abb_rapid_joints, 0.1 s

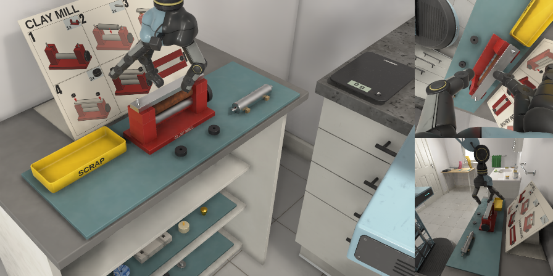R joints 6 26 11 110 -7 44 -10, 668 30 170, 0 0 -100, 95 31 0, 40, tips 0 -33 176, 30 125 157, 0 31 178, -30 125 157. Torso joints 530. Camera 101 723 736, 44 -64 -63, -82 -57 1
MoveAbsJ [5.7,26.4,10.6,110.0,-6.7,44.3,-9.6], vmax, fine, tool0;
g_MoveTo 40.1;
Set_thumb [0.0,-32.9,175.8];
Set_index [30.3,124.8,156.8];
Set_middle [0.0,30.5,177.6];
Set_ring [-30.3,124.7,157.0];
Set_torso [529.9];

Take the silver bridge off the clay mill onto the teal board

MoveAbsJ [3.2,28.1,5.4,106.8,-3.5,45.3,6.3], vmax, fine, tool0;
g_MoveTo 40.3;
Set_thumb [0.0,-33.3,175.9];
Set_index [30.3,123.9,157.4];
Set_middle [0.0,31.2,177.6];
Set_ring [-30.3,124.8,157.2];
